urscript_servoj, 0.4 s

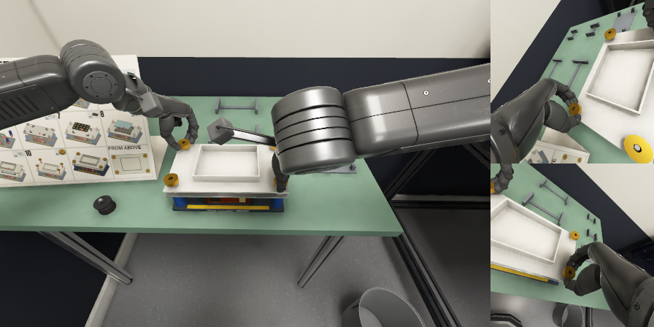R joints 130 28 -101 125 77 -90 109, 441 -68 105, -1 0 -100, 98 -22 -1, 22, tips 14 29 124, 24 66 125, 6 64 125, -10 42 57, -22 41 51. L joints 120 49 -100 103 92 -57 19, 558 158 105, 0 0 -100, -80 60 0, 22, tips 16 -29 124, 24 -65 125, 6 -66 125, -10 -41 57, -22 -41 52. Torso joints 164. Base. Head 1 35. Camera 178 1 424, 69 1 -72, 1 -100 0
servoj([2.2605, 0.4870, -1.7546, 2.1819, 1.3510, -1.5700, 1.8985]) # right
rq_move(198) # right
set_thumb([0.014, 0.029, 0.124]) # right
set_index([0.024, 0.066, 0.125]) # right
set_middle([0.006, 0.064, 0.125]) # right
set_ring([-0.010, 0.042, 0.057]) # right
set_little([-0.022, 0.041, 0.051]) # right
servoj([2.0998, 0.8620, -1.7387, 1.7897, 1.6054, -0.9965, 0.3266]) # left
rq_move(197) # left
set_thumb([0.016, -0.029, 0.124]) # left
set_index([0.024, -0.065, 0.125]) # left
set_middle([0.006, -0.066, 0.125]) # left
set_ring([-0.010, -0.041, 0.057]) # left
set_little([-0.022, -0.041, 0.052]) # left
set_torso([0.164])
set_base([0.000, 0.000, 0.0000])
set_head([0.0127, 0.6085])

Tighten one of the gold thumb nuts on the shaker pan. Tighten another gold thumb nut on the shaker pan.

servoj([2.3698, 0.2129, -1.8980, 1.9114, 1.7242, -1.7747, 2.5360]) # right
rq_move(237) # right
set_thumb([0.017, 0.036, 0.122]) # right
set_index([0.023, 0.061, 0.124]) # right
set_middle([0.006, 0.060, 0.123]) # right
set_little([-0.021, 0.040, 0.052]) # right
servoj([1.8454, 0.7652, -1.4084, 1.4385, 2.0315, -1.3088, -0.7513]) # left
rq_move(236) # left
set_thumb([0.014, -0.034, 0.122]) # left
set_index([0.023, -0.061, 0.124]) # left
set_middle([0.006, -0.061, 0.123]) # left
set_ring([-0.010, -0.042, 0.056]) # left
set_little([-0.021, -0.041, 0.051]) # left
set_torso([0.162])
set_base([0.000, 0.000, 0.0004])
